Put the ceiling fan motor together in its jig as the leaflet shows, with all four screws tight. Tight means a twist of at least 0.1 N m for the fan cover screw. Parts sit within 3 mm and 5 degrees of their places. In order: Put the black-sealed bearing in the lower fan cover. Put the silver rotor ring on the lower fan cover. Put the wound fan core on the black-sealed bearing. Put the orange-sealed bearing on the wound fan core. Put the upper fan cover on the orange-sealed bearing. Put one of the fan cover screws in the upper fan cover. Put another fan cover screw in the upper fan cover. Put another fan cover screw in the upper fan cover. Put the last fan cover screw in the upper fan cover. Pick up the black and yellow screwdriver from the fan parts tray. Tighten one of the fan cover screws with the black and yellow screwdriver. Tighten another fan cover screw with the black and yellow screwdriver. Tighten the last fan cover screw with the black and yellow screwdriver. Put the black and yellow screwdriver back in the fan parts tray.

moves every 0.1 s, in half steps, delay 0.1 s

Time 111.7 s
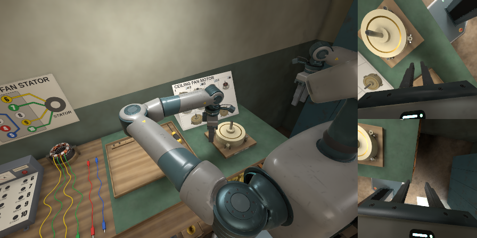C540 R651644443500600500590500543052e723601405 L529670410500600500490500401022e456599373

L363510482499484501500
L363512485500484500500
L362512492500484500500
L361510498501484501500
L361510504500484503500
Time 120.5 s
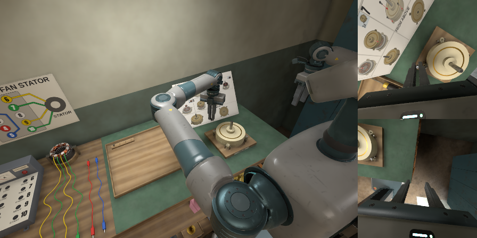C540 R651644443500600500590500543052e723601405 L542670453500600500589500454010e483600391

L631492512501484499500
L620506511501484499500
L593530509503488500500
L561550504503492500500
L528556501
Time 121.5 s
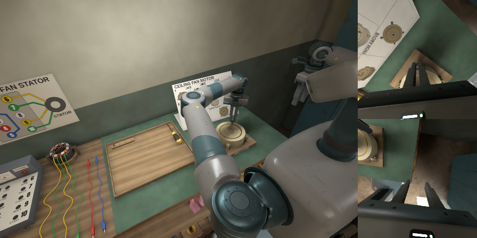C540 R651643443500600500590500543052e723601405 L573679456500600500594500466010e510606399

hold
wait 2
L496496498
hold
hold
L497498497
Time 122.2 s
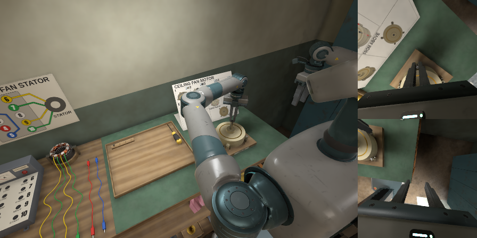C540 R651644443500600500590500543052e723601405 L572679457500600500594500466010e509606399

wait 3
L499500496
L500504494499500499500
L500506494
L500508494
L499508496
L499508496
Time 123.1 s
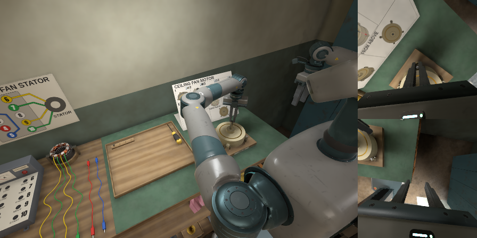C540 R651644443500600500590500543052e723601405 L572681456500600500594500466010e509607399

L500508497
L500508497
L500508497
L499508499
L500508497
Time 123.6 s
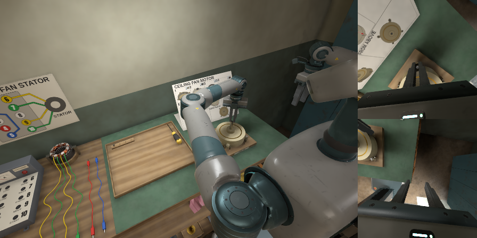C540 R651644443500600500590500543052e723601405 L572683456500600500594500466010e509608398

L500510497
L501508499
L500498497500500500500
hold
hold
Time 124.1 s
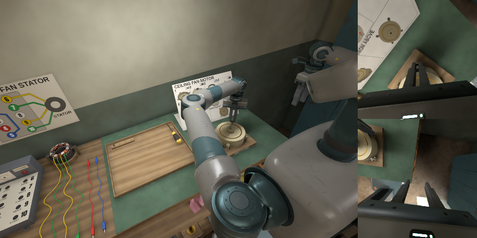C540 R651643443500600500590500543052e723601405 L572684456500600500594500466010e510609398

hold
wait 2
L500498497501500499514
L501498499501500499512
hold
L499498499
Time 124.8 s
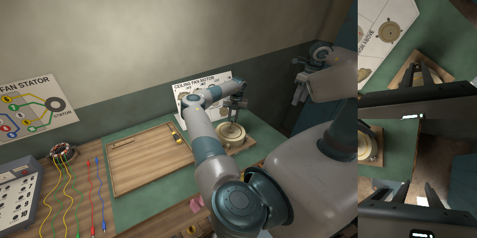C540 R651644443500600500590500543052e723601405 L572684456500600500594500466022e509609398

hold
L497484497
L497460497
L487434495
L469418493
L434430488
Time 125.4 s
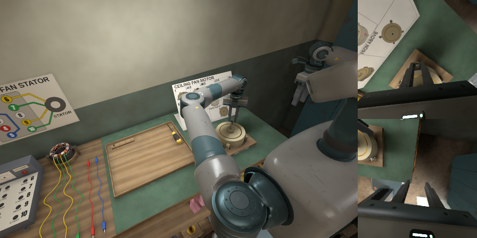C540 R651644443500600500590500543052e723601405 L572679456500600500594500466022e509606398

L400460484
L375488480
L365502478
L363506480
L365506478
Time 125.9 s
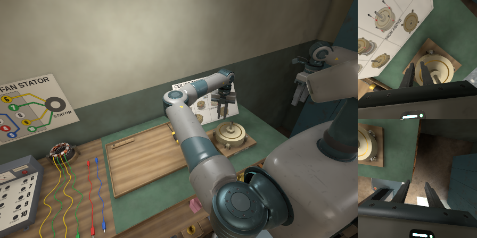C540 R651644443500600500590500543052e723601405 L552671453501600500594500466022e490601393

L365508478499500501500
L364506477
L362508478
L365506478
L365508478
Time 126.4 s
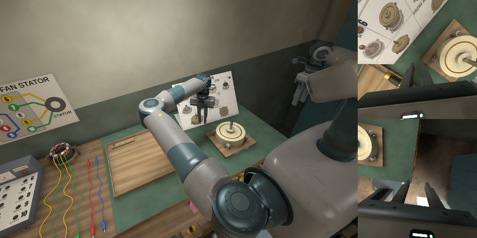C540 R651644443500600500590500543052e723601405 L522673449500600500594500466022e468602383

L365506478
L364506477
L363506480
L363506480
L363506480
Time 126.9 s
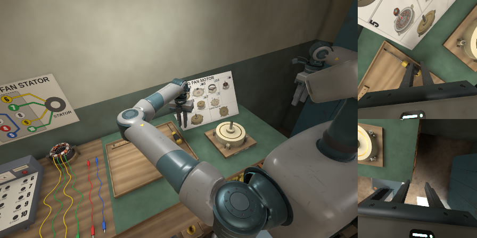C540 R651644443500600500590500543052e723601405 L493675444500600500594500466022e452603370

L365506478
L364508477
L365508478
L363508480
L363506480
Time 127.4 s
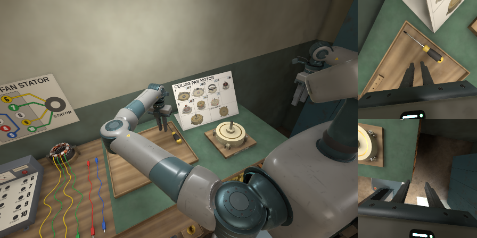C540 R651644443500600500590500543052e723601405 L464676440500600500594499466022e441605358

L364506477
L364506477
L365508478
L363508480
L365508478
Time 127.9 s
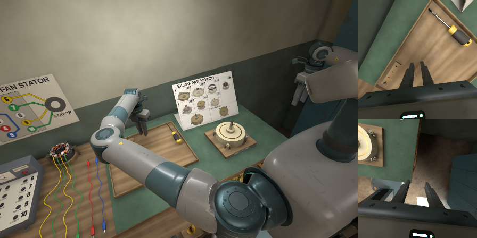C540 R651643443500600500590500543052e723601405 L434678436501600500594499466022e436606350

L365506478
L365506478
L379506482
L401506485
L421504489
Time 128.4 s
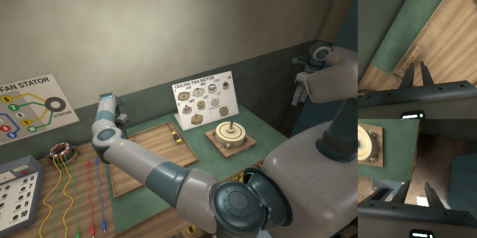C540 R651643443500600500590500543052e723601405 L405680431501600500594499466022e437608353

L437502491
L454500491
hold
hold
hold
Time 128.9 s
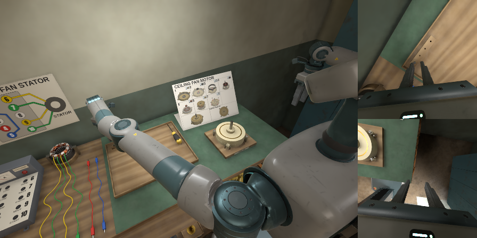C540 R651644443500600500590500543052e723601405 L392681429501600500594499466022e448609365

hold
hold
hold
hold
L499510490e522510521
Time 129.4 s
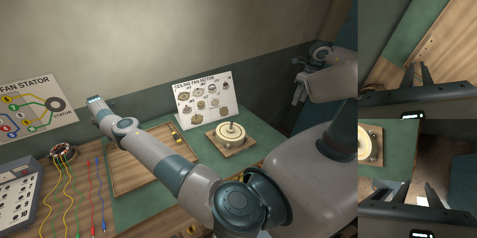C540 R651643443500600500590500543052e723601405 L391681430500600500594500466022e448609366

L495514488e521512519
hold
hold
hold
hold
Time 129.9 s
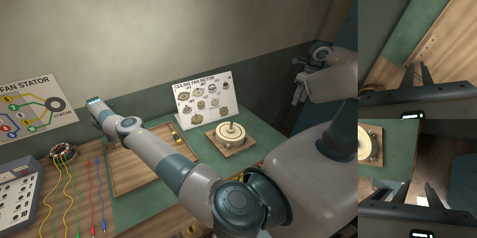C540 R651644443500600500590500543052e723601405 L390683429500600500594500466022e451611369

hold
L497506494503500503500e470506471
L495516491506500503500e443508441
L492526488507500504500
L495532488
L499532493504500502500
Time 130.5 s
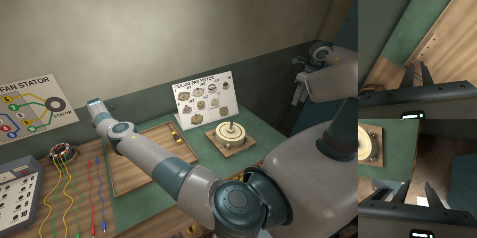C540 R651644443500600500590500543052e723601405 L389685429498600502594503466022e443611360

L500528497
L503520497
L502514496
hold
hold
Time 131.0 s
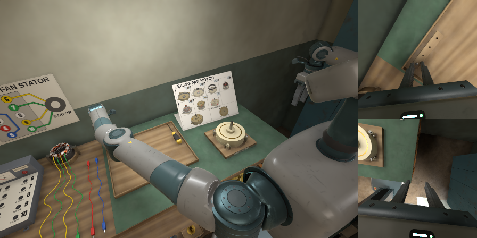C540 R651644443500600500590500543052e723601405 L389691428497600503594504466022e442614358

hold
hold
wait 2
L506498495
hold
hold
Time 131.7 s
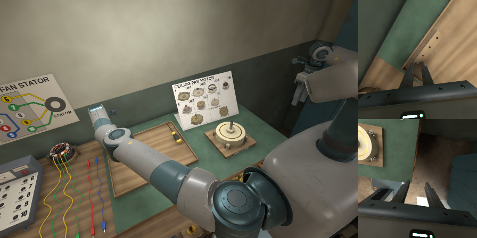C540 R651644443500600500590500543052e723601405 L389692428497600503594504466022e442615358

L503498494
hold
hold
L499498496
L497498497
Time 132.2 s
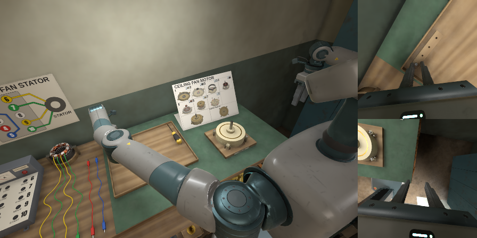C540 R651643443500600500590500543052e723601405 L389692428497600503594504466022e441615357

hold
L500498497
hold
hold
hold
L503498497500500500478
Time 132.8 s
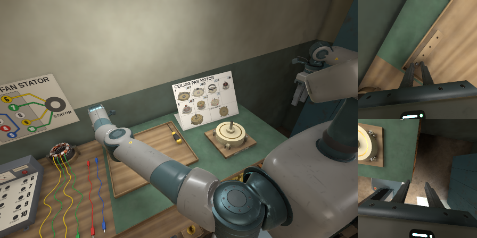C540 R651643443500600500590500543052e723601405 L389692428497600503594504466022e442615358

hold
hold
L502498496
L502490496
L502478496
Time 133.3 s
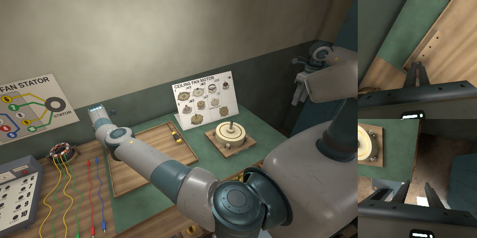C540 R651643443500600500590500543052e723601405 L389692428497600503594504466010e443615359

L502454496
L503430494
L516412493
L537404490
L563410488
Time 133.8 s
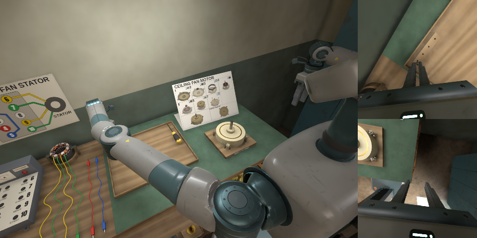C540 R651644443500600500590500543052e723601405 L389682428497600503594504466010e440609356

L590428485
L611450481
L627472480499500496500
L635486481
L639496482
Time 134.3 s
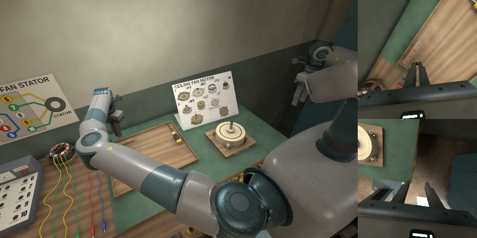C540 R651643443500600500590500543052e723601405 L408667426496600504594505466010e430601340

L639498482
L639500482
L638500481497500497500
L639500482
L641500481
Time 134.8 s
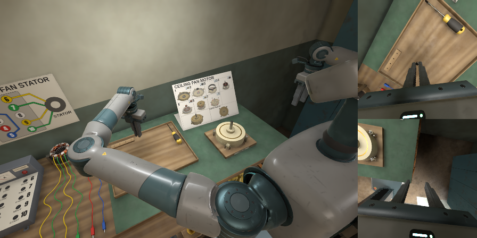C540 R651643443500600500590500543052e723601405 L437667423497600503594504466010e428601336

L641500481
L638500481499500496500
L639500482e521494540
L639502482e527498549
L639502482e531494553
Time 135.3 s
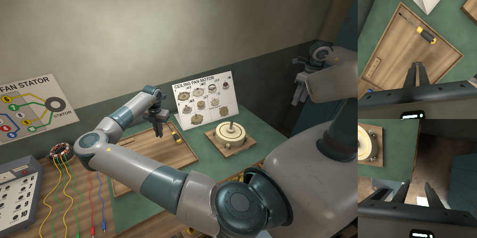C540 R651644443500600500590500543052e723601405 L467667419498600502594503466010e431601341

L636500482
L635500481
L635498481497500497500
L637500479
L636500482
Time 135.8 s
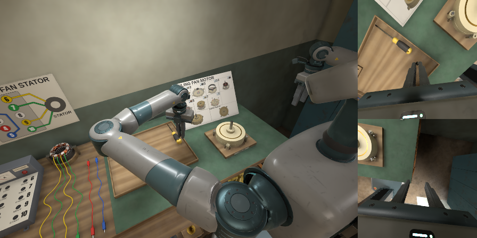C540 R651644443500600500590500543052e723601405 L497667416498600502594502466010e438600354

L637500479
L635498481
L635498481
L635500481e588494577
L635506481
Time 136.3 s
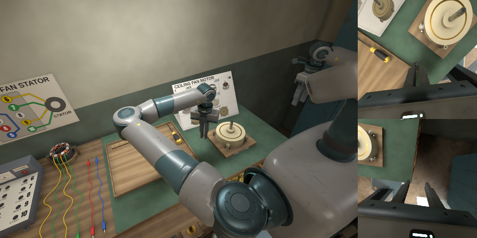C540 R651644443500600500590500543052e723601405 L526668413499600501594501466010e453599371

L629514481500500497500
L611532484
L587548488
L551554491
L524548494
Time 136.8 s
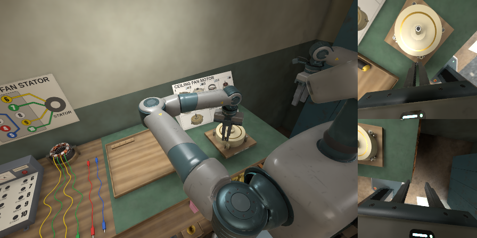C540 R651644443500600500590500543052e723601405 L553672410499600500594501466010e472602385

L507530496
hold
hold
hold
hold
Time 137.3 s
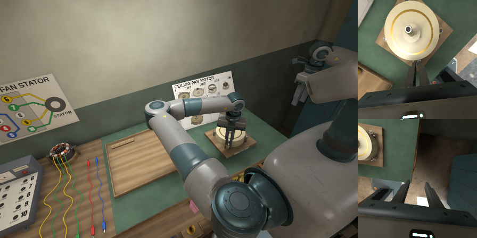C540 R651644443500600500590500543052e723601405 L556679409500600501594500466010e474606386

L497498497
L496498498
L494500500
hold
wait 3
L500500500499502501500
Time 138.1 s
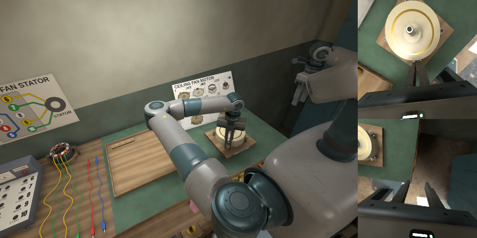C540 R651644443500600500590500543052e723601405 L555679410500600501594500466010e474606386

L500504500497502500500
L501508501
L501510499
L500508497
L500508497
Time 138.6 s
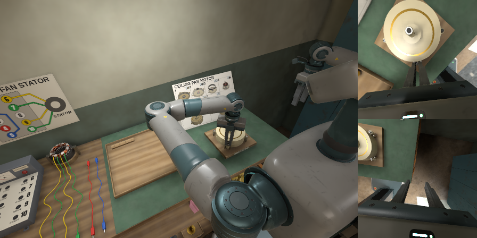C540 R651644443500600500590500543052e723601405 L556681410500600499594500466010e474607386

L500508497
L499508499
L499508499
L499508499
L500510497
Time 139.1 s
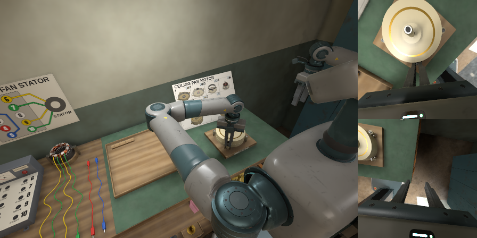C540 R651644443500600500590500543052e723601405 L556683410500600499594500466010e474609386

L500510497
L499506499
L499498499
hold
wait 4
L499498499500500500514
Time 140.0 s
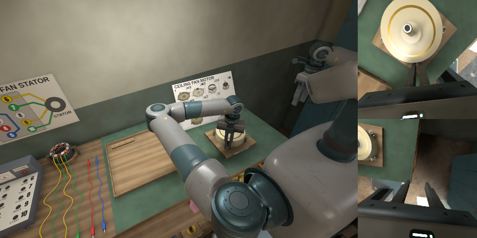C540 R651644443500600500590500543052e723601405 L556684410500600499594500465010e474610386

L499498499500500500512
hold
L500498497
L500496497
L500478497
L500454497
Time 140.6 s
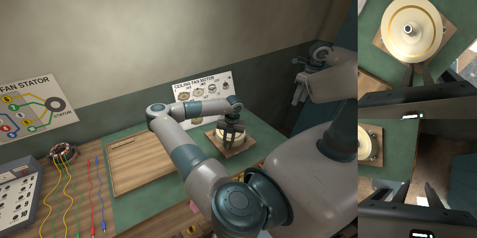C540 R651644443500600500590500543052e723601405 L556684410500600499594500466023e474610386

L494426500501504499500
L483412505501512499500
L460422518500534500500
L435448530500560500500
L417482539500578500500
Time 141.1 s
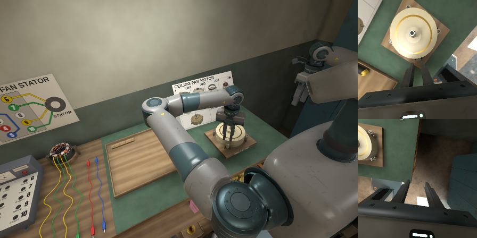C540 R651644443500600500590500543052e723601405 L553670411500600500591500459022e472601385

L406504543500584500500
L405516545500584500500
L406520543501584501500
L409522543501586501500
L408522545501586501500
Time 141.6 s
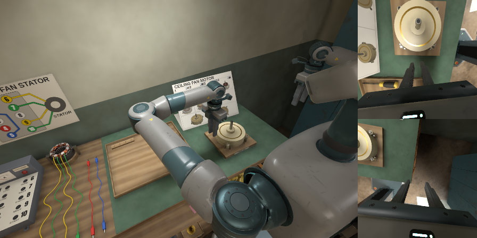C540 R651644443500600500590500543052e723601405 L534670421500600499552499414022e461603378

L408520545500586500500
L406522543500584500500
L406522543501584501500
L406522543501586501500
L408520545503586500500
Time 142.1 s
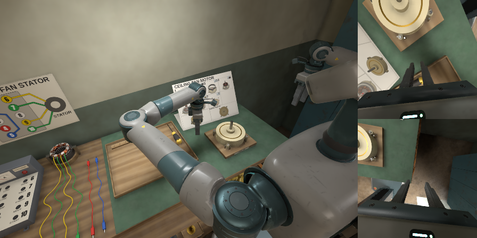C540 R651644443500600500590500543052e723601405 L514675431500600499491499400022e453606371

L408520545501586499500
L408520545501584501500
L408522545501584501500
L414520542501580501500
L422518537501572501500
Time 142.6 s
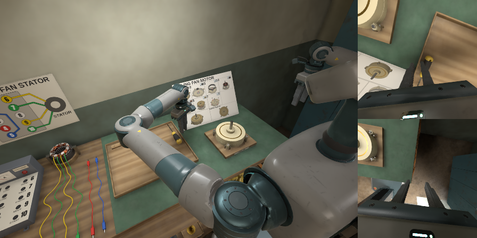C540 R651643443500600500590500543052e723601405 L494680441500600500433500426022e450609368

L437512529501558501500
L451510521501540501500
L470504512501522501500
hold
hold
